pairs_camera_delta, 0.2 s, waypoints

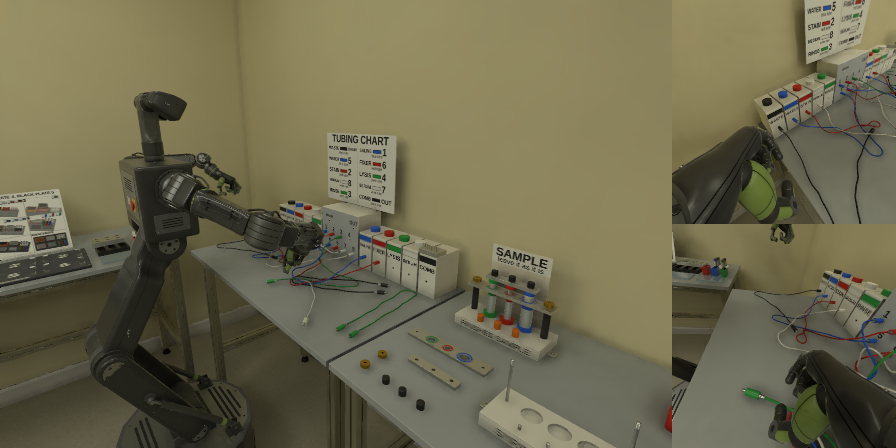R -193 171 1356, -42 89 18, -18 -27 94, 17, tips 17 24 106, 17 70 107, 6 43 74, -10 40 66, -21 39 59. L -520 -137 1810, 19 97 -13, -92 13 -38, 17, tips 17 -24 106, 17 -69 108, 6 -44 74, -10 -40 66, -22 -39 59. Base. Camera 1445, -1 -96 -28

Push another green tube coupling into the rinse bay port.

R: position x=-4 y=+7 z=+0 rotation rx=-0.1 ry=+0.1 rz=+0.0 grip=+1 thumb thumb_x=+0 thumb_y=+0 thumb_z=+0 index index_x=+0 index_y=+0 index_z=+0 middle middle_x=+0 middle_y=+0 middle_z=+0 ring ring_x=+0 ring_y=+0 ring_z=+0 little little_x=+0 little_y=+0 little_z=+0 | L: position x=+0 y=+0 z=+0 grip=-1 thumb thumb_x=+0 thumb_y=+0 thumb_z=+0 index index_x=-1 index_y=+0 index_z=+0 middle middle_x=+0 middle_y=+0 middle_z=+0 ring ring_x=+0 ring_y=+0 ring_z=+0 little little_x=+0 little_y=+0 little_z=+0 | base forward=+0 left=+0 turn_left=+0.0
